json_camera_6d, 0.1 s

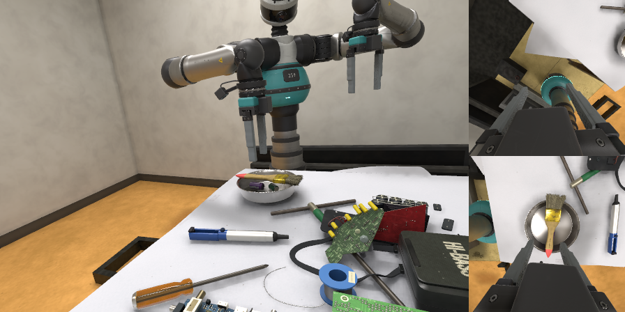R 59 -8 646, 12 96 27, -48 29 -83, 54. L 381 -201 761, 12 96 27, -95 19 -26, 80. Camera 1031, -12 -96 -27
{"right": {"position": [0.059, -0.008, 0.646], "rotation": [0.871, 0.028, -0.490, -0.476, 0.290, -0.830], "gripper": 0.054}, "left": {"position": [0.381, -0.201, 0.761], "rotation": [0.298, 0.226, -0.927, -0.947, 0.191, -0.258], "gripper": 0.080}}

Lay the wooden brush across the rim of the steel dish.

{"right": {"position": [0.055, -0.050, 0.664], "rotation": [0.872, 0.029, -0.489, -0.476, 0.291, -0.830], "gripper": 0.080}, "left": {"position": [0.381, -0.202, 0.761], "rotation": [0.298, 0.225, -0.928, -0.947, 0.191, -0.258], "gripper": 0.080}}
